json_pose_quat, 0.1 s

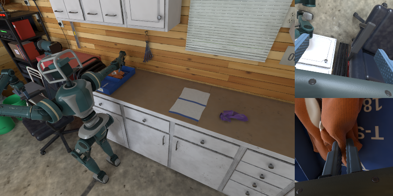R 139 -719 54, 1 48 -87, 0 -87 -48, 9. L 422 177 235, 0 -2 -100, 100 1 0, 110. Base. Camera -988 588 984, 39 -67 -63, -88 -47 -5
{"right": {"position": [0.139, -0.719, 0.054], "rotation": [0.250, -0.968, 0.002, -0.003], "gripper": 0.009}, "left": {"position": [0.422, 0.177, 0.235], "rotation": [0.008, 0.703, 0.711, -0.006], "gripper": 0.110}, "base": [0.000, 0.000, 0.000]}

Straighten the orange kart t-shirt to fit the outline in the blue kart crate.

{"right": {"position": [0.138, -0.719, 0.047], "rotation": [0.251, -0.968, 0.002, -0.005], "gripper": 0.005}, "left": {"position": [0.421, 0.177, 0.235]}}
